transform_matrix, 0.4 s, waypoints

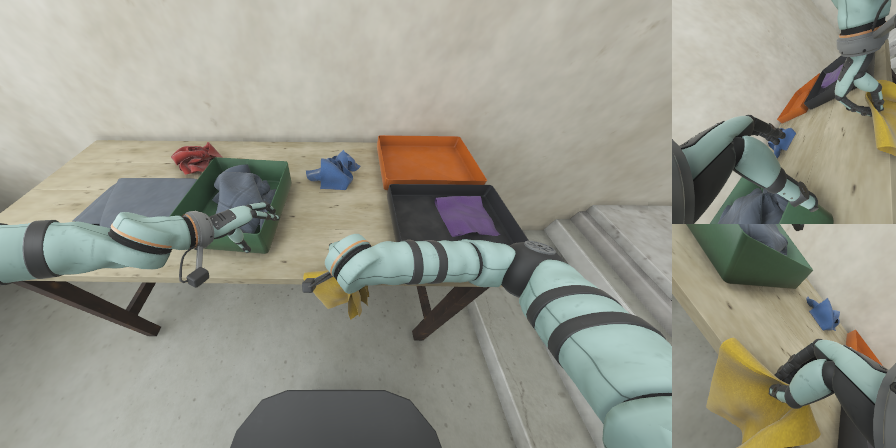R 429 -3 833, -5 -1 -100, 99 15 -5, 1, tips 13 31 104, 17 45 105, 4 45 105. L 467 165 932, 30 -26 -92, -69 61 -40, 79, tips 13 7 104, 18 -85 106, 4 -85 105. Base. Head 0 40. Camera 168 1 1319, 64 0 -77, 0 -100 0
right matrix: -0.146 0.988 -0.047 0.429 0.989 0.146 -0.008 -0.003 -0.001 -0.047 -0.999 0.833; gripper: 0.001; thumb: 0.013 0.031 0.104; index: 0.017 0.045 0.105; middle: 0.004 0.045 0.105
left matrix: -0.664 -0.687 0.296 0.467 -0.748 0.609 -0.264 0.165 0.001 -0.397 -0.918 0.932; gripper: 0.079; thumb: 0.013 0.007 0.104; index: 0.018 -0.085 0.106; middle: 0.004 -0.085 0.105
base: 0.000 0.000 0.000
head: 0.000 0.699

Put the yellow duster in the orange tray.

right matrix: -0.147 0.987 -0.067 0.443 0.989 0.147 -0.010 -0.002 0.000 -0.068 -0.998 0.829; gripper: 0.000; thumb: 0.013 0.036 0.102; index: 0.017 0.041 0.104; middle: 0.004 0.045 0.104
left matrix: -0.664 -0.687 0.296 0.462 -0.748 0.609 -0.263 0.165 0.000 -0.396 -0.918 0.929; thumb: 0.013 0.006 0.105
base: -0.001 0.000 0.000
